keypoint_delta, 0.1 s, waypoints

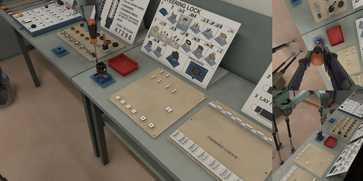R -173 428 841, 0 100 0, 94 0 33, 31. Base. Camera 682, 0 68 73, 100 0 0

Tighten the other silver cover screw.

R500504501509499504491499497 B500500500
